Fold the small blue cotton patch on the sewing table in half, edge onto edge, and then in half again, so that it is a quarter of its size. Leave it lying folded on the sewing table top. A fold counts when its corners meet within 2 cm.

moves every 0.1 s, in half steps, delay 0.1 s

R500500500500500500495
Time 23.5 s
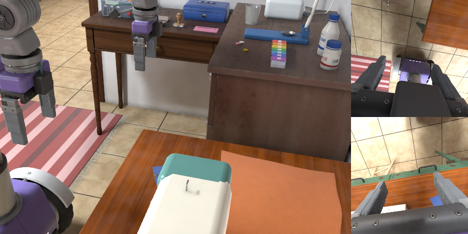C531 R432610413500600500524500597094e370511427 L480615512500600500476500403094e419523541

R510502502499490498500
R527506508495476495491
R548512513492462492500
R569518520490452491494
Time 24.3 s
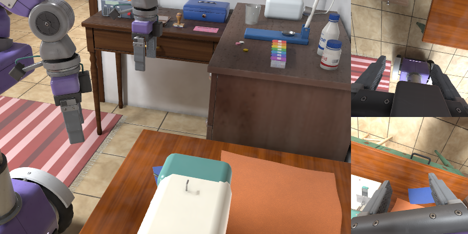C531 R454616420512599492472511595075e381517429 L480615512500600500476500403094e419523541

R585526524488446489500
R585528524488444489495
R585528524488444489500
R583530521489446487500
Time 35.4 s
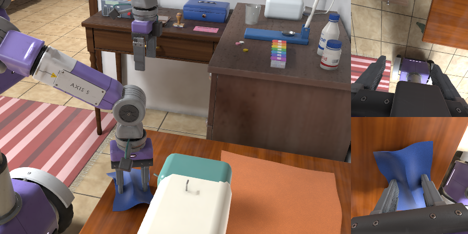C531 R478663430500600500401500483047e410573432 L480615512500600500476500403094e419523541

hold
hold
hold
hold
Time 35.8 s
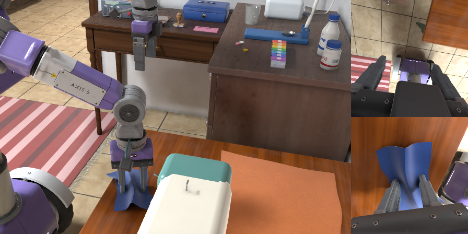C531 R478663430500600500402500483039e410573432 L480615512500600500476500403094e419523541

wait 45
R496510501500500502490
hold
hold
hold
hold
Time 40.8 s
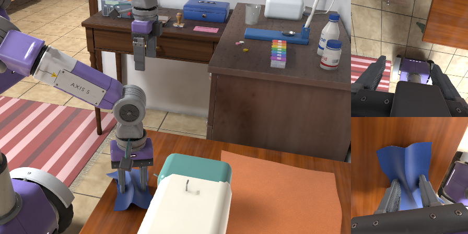C531 R478663430500600500401500483039e410573432 L480615512500600500476500403094e419523541

hold
hold
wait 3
R496502499500500500497
R496496499500500500490
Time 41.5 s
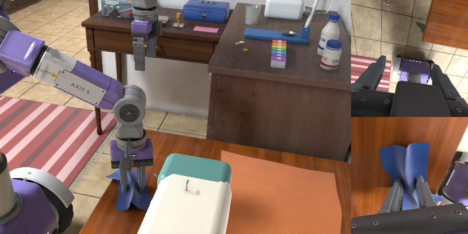C531 R478663430500600500401500483029e410573432 L480615512500600500476500403094e419523541

R498492500
R500488500500500500490
R501492502500500500494
hold
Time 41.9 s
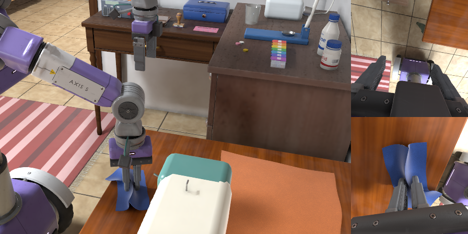C531 R477661429500600500401500483013e410570431 L480615512500600500476500403094e419523541

hold
R500500500500500500487
hold
hold
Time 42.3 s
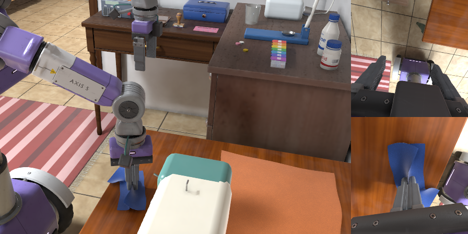C531 R477661430500600500401500483003e410570432 L480615512500600500476500403094e419523541

hold
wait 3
R500496500
R500488500
R509476504500500498500
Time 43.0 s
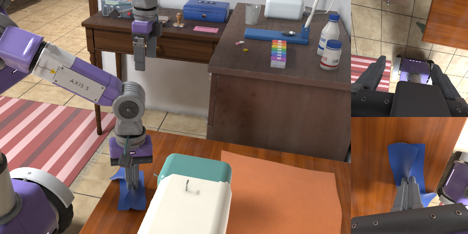C531 R477661430500600500401500483003e410570431 L480615512500600500476500403094e419523541

R518466510501498496500
R524464514501498494500
R527470517501498494500
R527478517501498494500
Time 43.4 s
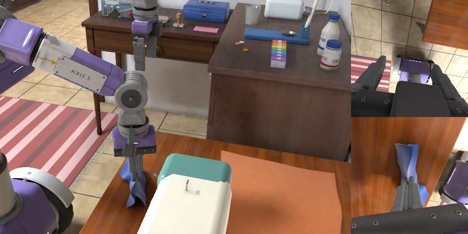C531 R481654431503600500402503482003e410567432 L480615512500600500476500403094e419523541

R522488513501498494500
R511496507
hold
R502500500
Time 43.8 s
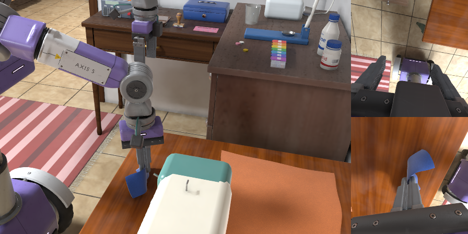C531 R485651434506600501402506481003e411567435 L480615512500600500476500403094e419523541

hold
hold
hold
hold
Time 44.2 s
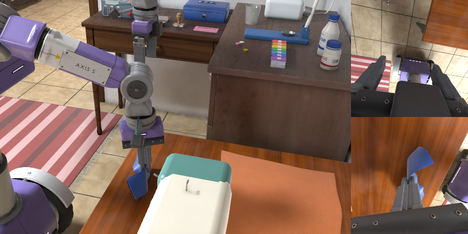C531 R485651434506600501402506481003e411567435 L480615512500600500476500403094e419523541

hold
hold
hold
hold
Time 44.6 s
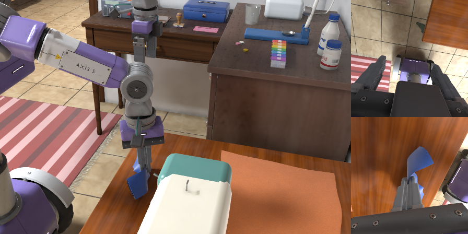C531 R485651434506600501402506481003e411567435 L480615512500600500476500403094e419523541

hold
hold
hold
hold
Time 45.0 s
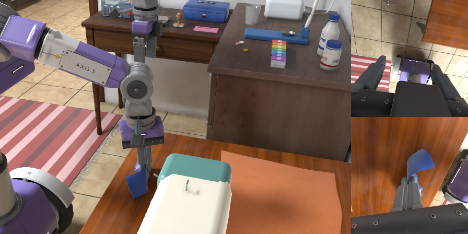C531 R485651434506600501402506481003e411567435 L480615512500600500476500403094e419523541

hold
hold
hold
hold
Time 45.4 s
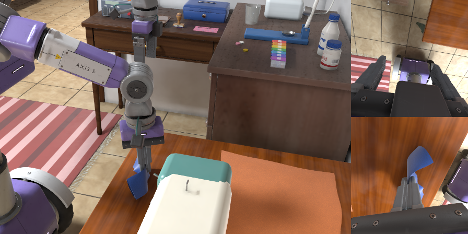C531 R485651434506600501402506481003e411567435 L480615512500600500476500403094e419523541

hold
hold
hold
hold
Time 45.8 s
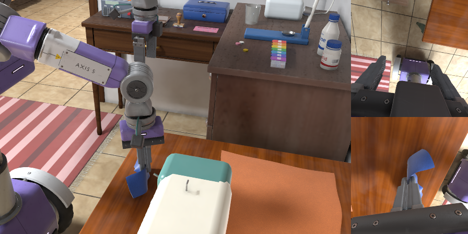C531 R485651434506600501402506481003e411567435 L480615512500600500476500403094e419523541

hold
hold
hold
hold
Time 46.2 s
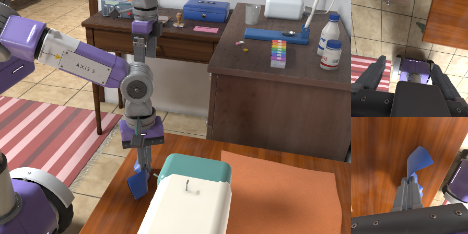C531 R485651434506600501402506481003e411567435 L480615512500600500476500403094e419523541

hold
hold
hold
R512498503501500496500
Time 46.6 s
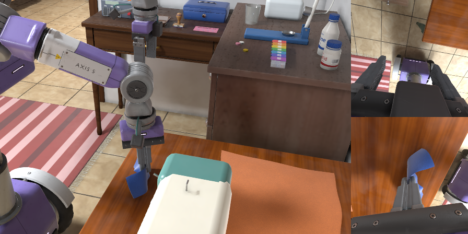C531 R485651434506600501402506481003e411567435 L480615512500600500476500403094e419523541

R524498504502500492500
R530500505502500490500
R531502507500500490500
R523506505500500492500
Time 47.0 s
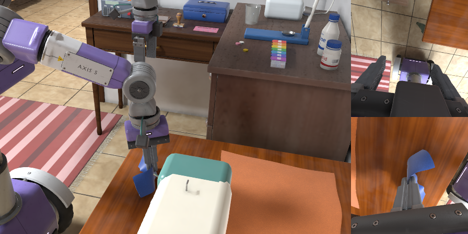C531 R490651435512599502402512481003e412570437 L480615512500600500476500403094e419523541

R512508503
R497510497
R484510496
R473512494500500498500e481472459
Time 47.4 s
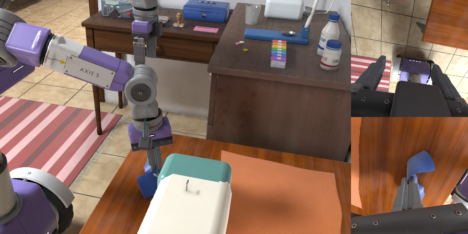C531 R492653435514599502403514481003e412572438 L480615512500600500476500403094e419523541

R464512494501500496500
R461512491503500488500
R459512490504500482500
R461512491506500475500
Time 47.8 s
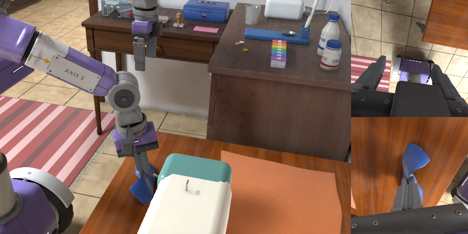C531 R484655434520598503404521482003e407564428 L480615512500600500476500403094e420523541

R461514493505500470500
R463516493506498466500
R466516496508498467500
R469514501509500469500
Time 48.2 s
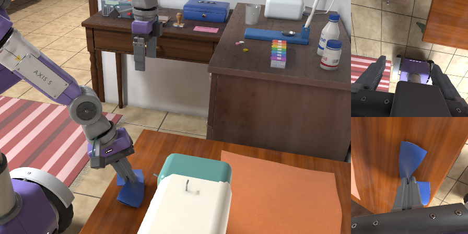C531 R476658432542590507411543482003e400552420 L480615512500600500476500403094e420523541

R473508500507500471500e530464573
R484502498504500476500e524484555
R492502492502500484500e514498528
R495502495e506502510
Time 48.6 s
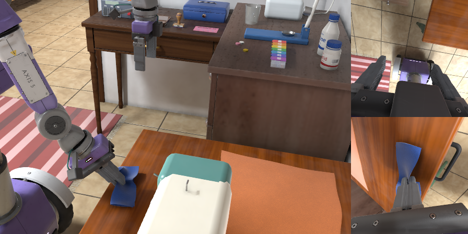C531 R470660432559580511421560485003e403545431 L480615512500600500476500403094e420523541

hold
hold
hold
R500500500500500498500
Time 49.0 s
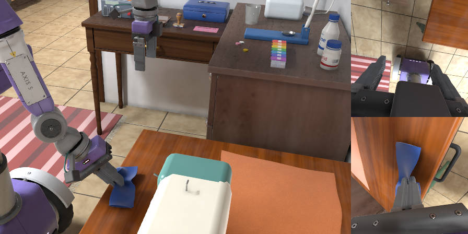C531 R470660431560579512422561485003e404545432 L480615512500600500476500403094e420523541

R500498500
R501492502499500504500
R506480501498500508500
R511470505499500514500
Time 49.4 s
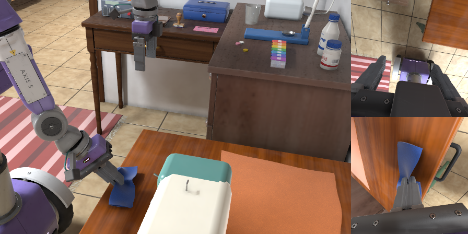C531 R470659431560580512422561485003e404545432 L480615512500600500476500403094e419523541

R519464505498500518500
R531466501494500515500
R535470498495500513500e473532440
R538476505499500514500
